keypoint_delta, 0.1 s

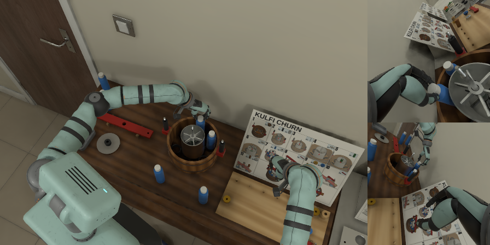R 272 1062 415, 0 100 0, -27 0 96, 20, tips 13 16 105, 13 62 105, 6 37 62. L 29 1172 706, 0 100 0, -100 0 -6, 17, tips 13 -23 105, 18 -54 105, 4 -51 105. Base. Camera 1352, -3 86 50, 100 4 0

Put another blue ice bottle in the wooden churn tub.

R500500500501500495498500504t500500500i500500500m499500500 L500503501514499501485499499t504482494i498513496m500504498 B500500500
